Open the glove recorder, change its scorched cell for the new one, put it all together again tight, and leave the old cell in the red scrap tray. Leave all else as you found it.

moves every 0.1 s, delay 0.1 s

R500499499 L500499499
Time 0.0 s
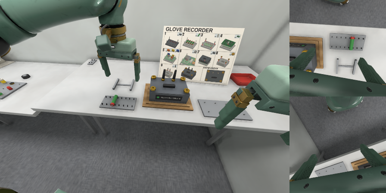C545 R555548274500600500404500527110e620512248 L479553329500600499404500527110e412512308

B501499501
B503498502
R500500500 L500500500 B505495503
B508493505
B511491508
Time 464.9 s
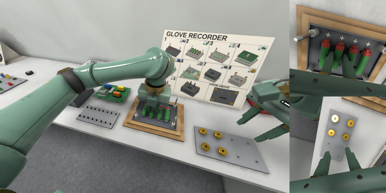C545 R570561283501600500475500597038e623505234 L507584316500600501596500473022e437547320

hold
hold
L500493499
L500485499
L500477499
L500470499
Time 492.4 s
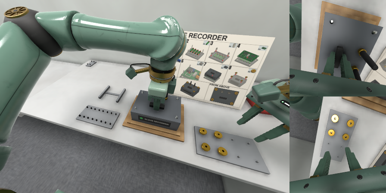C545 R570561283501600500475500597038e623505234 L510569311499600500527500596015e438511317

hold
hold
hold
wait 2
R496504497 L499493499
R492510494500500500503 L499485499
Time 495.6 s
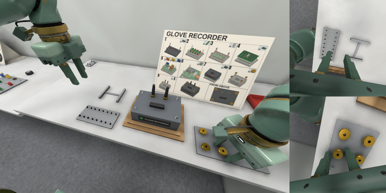C545 R562585277501600500475500597036e624516243 L438549325500600500527500596032e379517289

L484499503
L492499501e496500495
Le499497497
Re499497500
hold
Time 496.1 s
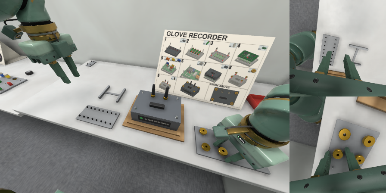C545 R562585277501600500475501597036e624515243 L434548326500600500527500596032e378517287

hold
R500500499500500500495
L500500500
R500499500500500500495
hold
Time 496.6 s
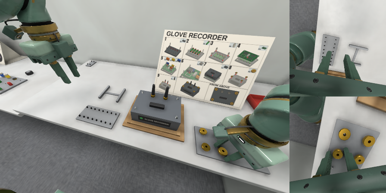C545 R562585277501600500475501597026e623515243 L434549326499600500527500596032e378517287

R499500499500500500495
R500500499
R500500499500500500495
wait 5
R500493500
R500486500
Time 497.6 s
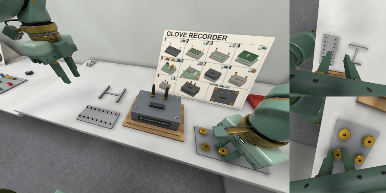C545 R562585277501600499475501597023e623514243 L434549326499600500527500596032e378517287

R498477500
R496472501
R490473505
R484477509
R480479511
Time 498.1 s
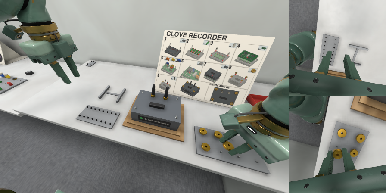C545 R560573278501600500475500597023e621509242 L434549326499600500527500596032e378517287

R478479512
R478479513
R478480513
R478481513
R477483513
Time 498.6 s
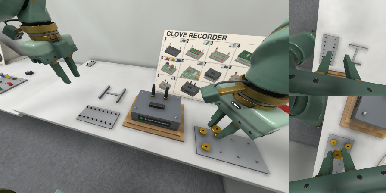C545 R547561286501600499475501597023e609500254 L434549326499600500527500596032e378517287

R476489514
R474494516
R474496517e475494518
R474498516e475494516
R477502514
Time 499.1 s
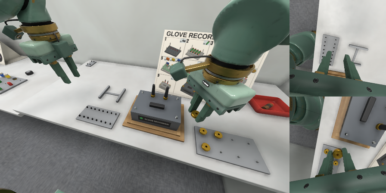C545 R534556294501600499475501597023e598497262 L434549326499600500527500596032e378517287

R482507511
R490511507
R496512502
R500508500
hold
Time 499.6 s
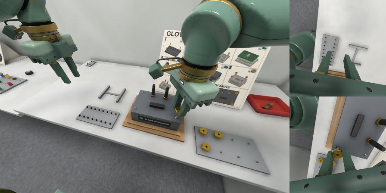C545 R526561299501600499475501597023e591498269 L434549326499600500527500596032e378517287

R500499499
hold
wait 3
R500500499
R500502500
R500503500
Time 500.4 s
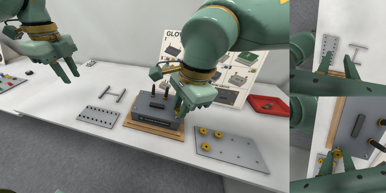C545 R526561299501600500475501597023e591498269 L434549326499600500527500596032e378517287

R500503499
R500503499
R500503499
R500503499
R500502499
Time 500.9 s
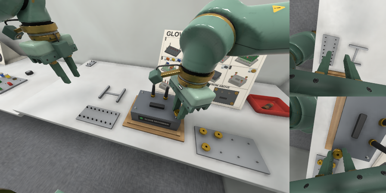C545 R526563299501600500475501597023e591500269 L434549326499600500527500596032e378517287

R500502500
R501503500
R501503499
R500503499
R500502500
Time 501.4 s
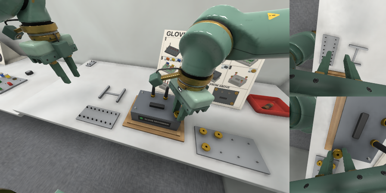C545 R526565299501600500475501597023e592500270 L434549326499600500527500596032e378517287

R500502500
R500503499
R500503499
R500503499
R500503499
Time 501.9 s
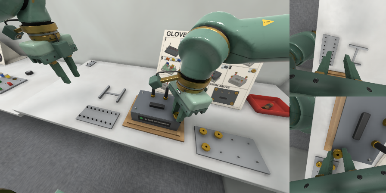C545 R526567299501600500475501597023e592501270 L434549326499600500527500596032e378517287

R500499499
hold
hold
hold
hold
hold
hold
R500500499
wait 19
R500500499500503500500
R500500499500509500500
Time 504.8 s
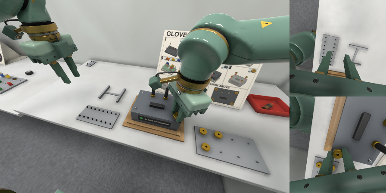C545 R526567299501600500476501597023e592502270 L434549326499600500527500596032e378517287

R500500499500514500500
R500500499500515500500
R500500499500515500500
R500500499500515500500
R500500499500515500500
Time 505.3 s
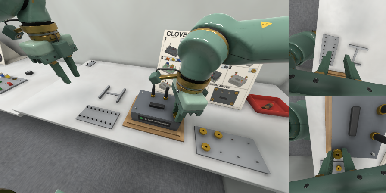C545 R526567299501600499504501600023e592502271 L434549326499600500527500596032e378517287

R500500499500515500500
R500500499500515500500
R500500499500515500500
R500500499500515500500
R500500499500515500500
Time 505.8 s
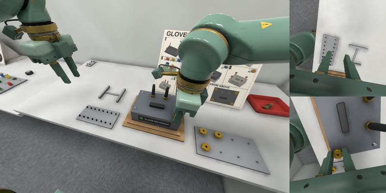C545 R526567299500600499530501595023e592502271 L434549326499600500527500596032e378517287

R500500499500515500500
R500500499500515500500
R500500499500515500500
R500500499500515500500
R500500499500515500500
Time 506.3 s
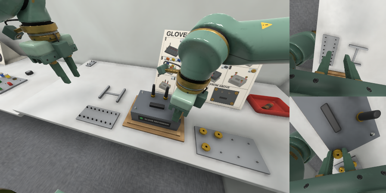C545 R526567299500600499557501582023e592503271 L434549326499600500527500596032e378517287

R500500499500515500500
R500500499500511500500
R500500499500505500500
hold
hold
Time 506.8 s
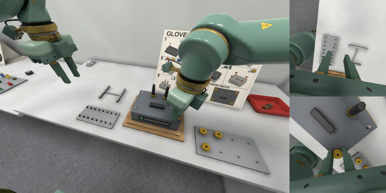C545 R526567299500600499571501570023e592503271 L434549326499600500527500596032e378517287

R500500499500509500500
R500500499500524500500
R500500499500534500500
R500500499500537500500
R500500499500538500500
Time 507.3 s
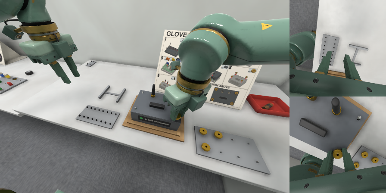C545 R526567299500600499593501538023e592504271 L434549326499600500527500596032e378517287

R500500499500538500500
R500500499500537500500
R500500499500537500500
R500500499500538500500
R500500499500538500500
